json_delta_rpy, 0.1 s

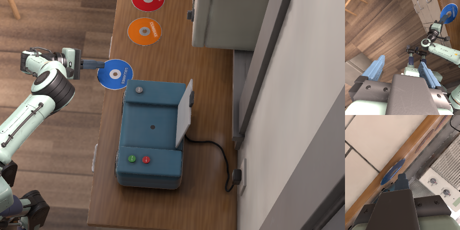R 494 16 762, 82 -42 -38, 56 53 63, 0. L 300 267 1112, 0 0 -100, 0 -100 0, 94. Camera -53 -866 2348, 34 33 -88, 75 -66 4

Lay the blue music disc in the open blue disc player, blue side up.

{"right": {"position": {"x": -6.5, "y": 2.8, "z": 1.5}, "rotation": {"roll": 2.0, "pitch": -3.3, "yaw": -1.5}}}
